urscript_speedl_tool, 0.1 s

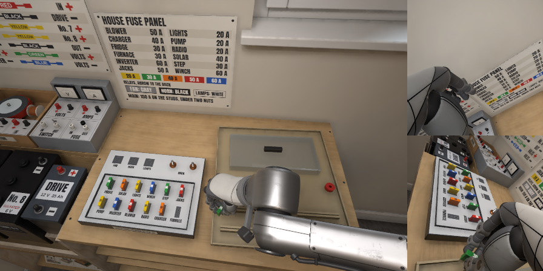R 25 602 264, 0 100 1, -78 0 63, 2, tips 17 39 134, 26 58 136, 7 59 135, -11 46 60. L -246 92 437, 0 100 0, -2 0 -100, 104, tips 9 10 133, 25 -112 135, 7 -113 135, -11 -113 131. Base. Camera 711, -2 76 65, 100 3 0

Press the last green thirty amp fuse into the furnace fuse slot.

speedl(in_tool([0.056, 0.115, -0.001, -0.01, -0.02, -0.63]), a=5) # right
rq_move(255) # right
set_thumb([0.000, 0.000, 0.000]) # right
set_index([0.000, 0.000, 0.000]) # right
set_middle([0.000, 0.000, 0.000]) # right
set_ring([0.000, 0.000, 0.000]) # right
speedl(in_tool([0.000, 0.000, 0.000, 0.00, 0.00, 0.00]), a=5) # left
rq_move(0) # left
set_thumb([0.000, 0.000, 0.000]) # left
set_index([0.000, 0.000, 0.000]) # left
set_middle([0.000, 0.000, 0.000]) # left
set_ring([0.000, 0.000, 0.000]) # left
set_base([0.000, 0.000, 0.00])
